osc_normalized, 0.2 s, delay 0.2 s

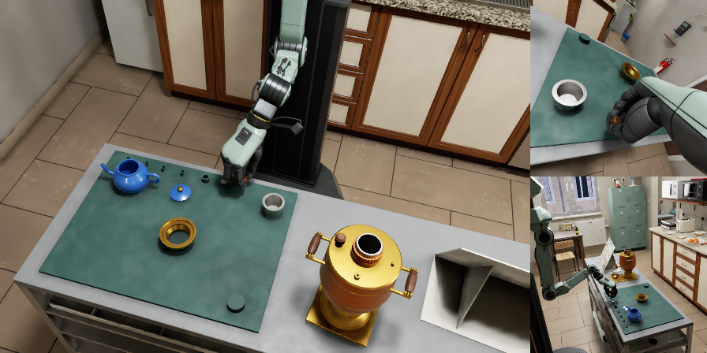R 479 6 58, 0 0 -100, 90 -44 0, 14, tips 20 39 149, 31 71 150, 9 72 151, -13 50 70. Base. Camera 1274 298 1093, -61 -18 -77, -33 94 4

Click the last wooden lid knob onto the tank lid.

[0.011, 0.008, 0.113, 0.000, 0.000, 0.000, 1.00, 0.000, 0.000, 0.000, 0.000, 0.000, 0.000, 0.000, 0.000, 0.000, 0.000, 0.000, 0.000, 0.000, 0.000, 0.000]
